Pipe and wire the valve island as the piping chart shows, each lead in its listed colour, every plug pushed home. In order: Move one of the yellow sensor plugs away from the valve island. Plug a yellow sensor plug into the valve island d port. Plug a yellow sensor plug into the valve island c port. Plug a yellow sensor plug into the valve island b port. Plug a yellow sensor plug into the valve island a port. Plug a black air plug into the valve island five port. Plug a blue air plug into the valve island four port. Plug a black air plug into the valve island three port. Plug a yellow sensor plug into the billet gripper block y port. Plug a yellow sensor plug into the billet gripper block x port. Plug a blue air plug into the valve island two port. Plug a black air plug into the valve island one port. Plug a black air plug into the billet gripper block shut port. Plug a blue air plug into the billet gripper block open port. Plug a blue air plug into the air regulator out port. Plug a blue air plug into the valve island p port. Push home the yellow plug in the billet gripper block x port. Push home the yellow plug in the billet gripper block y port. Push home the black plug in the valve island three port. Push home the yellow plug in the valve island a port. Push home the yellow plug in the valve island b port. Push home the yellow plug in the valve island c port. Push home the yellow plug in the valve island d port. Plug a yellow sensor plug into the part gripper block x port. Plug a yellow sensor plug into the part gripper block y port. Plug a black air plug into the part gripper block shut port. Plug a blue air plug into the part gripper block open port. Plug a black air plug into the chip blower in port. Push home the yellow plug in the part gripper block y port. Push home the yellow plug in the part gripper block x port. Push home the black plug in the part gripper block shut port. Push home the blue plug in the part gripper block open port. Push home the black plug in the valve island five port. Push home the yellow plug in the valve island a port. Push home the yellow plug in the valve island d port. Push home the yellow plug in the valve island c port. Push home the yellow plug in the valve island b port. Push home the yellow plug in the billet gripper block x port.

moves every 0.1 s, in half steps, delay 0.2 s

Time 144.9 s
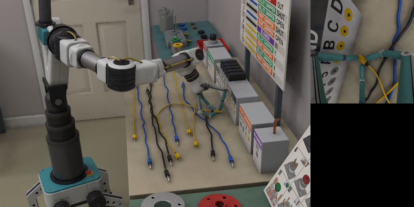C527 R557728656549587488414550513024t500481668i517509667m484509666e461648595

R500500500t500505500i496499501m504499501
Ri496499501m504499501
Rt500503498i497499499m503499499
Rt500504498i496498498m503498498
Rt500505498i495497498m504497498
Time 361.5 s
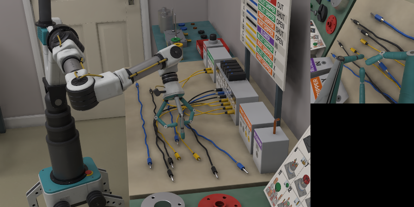C527 R513712588511582444479557580008t500500700i514508646m486508646e429655579

R500524500
R500530500
R500532500
R502532501
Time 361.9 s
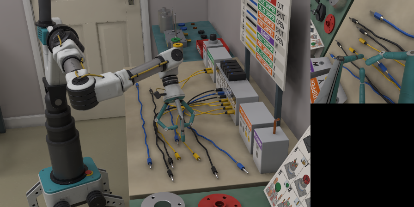C527 R513715588511582444479557580008t500500700i514508646m486508646e429654579

R503528502
R507520507
R512510515
R515502524
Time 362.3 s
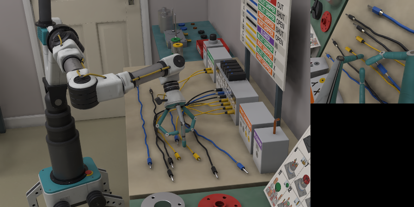C527 R514721588511582444479557579008t500500700i514508646m486508646e430654579

R519498529
R521496533
R522496536
R522498539
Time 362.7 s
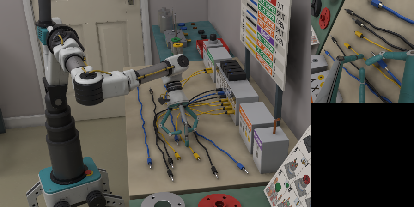C527 R517722592511582444479557579008t500500700i514508646m486508646e435651580

R523498542
R523496542
R522496543t500501499
R519496544
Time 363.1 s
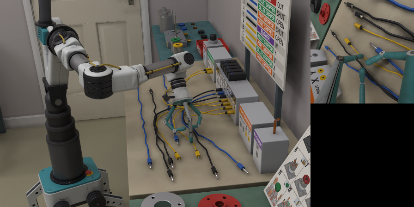C527 R522722599511582444479557579009t500499700i514508646m486508646e443648583

R512498547
R506492545
R502482540
R493466529500502500500
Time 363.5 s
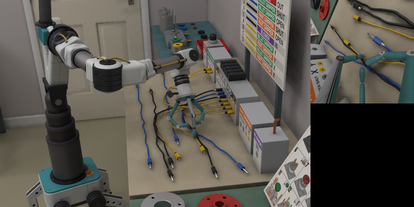C527 R525722606511582444479557579008t500500699i514508646m486508646e450644587

R482448517502504501500
R462438506504510501500
R440438500507518500500
R428448500509524501500
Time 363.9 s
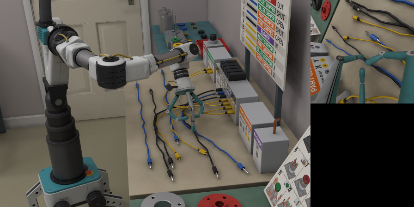C527 R524716611510582444480556580008t500500699i514508646m486508646e453642589

R432458500508524503500
R450472503506518502500
hold
hold
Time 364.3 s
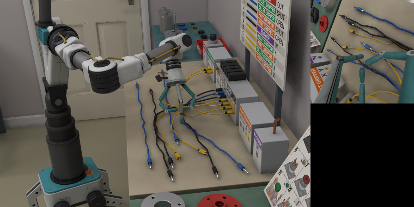C527 R512708611503585448490552585008t500500699i514508646m486508646e448644586

hold
hold
Rt500495502i502501505m498501505
Rt500472508i513507528m487508528
